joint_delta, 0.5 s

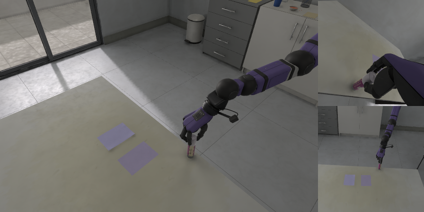R joints 49 53 40 4 -55 -1, 504 -576 111, 0 -2 -100, 62 -78 1, 24, tips 15 27 121, 24 65 123, 6 67 122, -8 29 64, -17 31 56. Torso joints 241. Base. Camera 1056 -554 771, -71 -20 -67, -28 96 0

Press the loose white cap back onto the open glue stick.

R500496508501496499485t501506499i499498500m500497499r500500498l500500501 B500500500
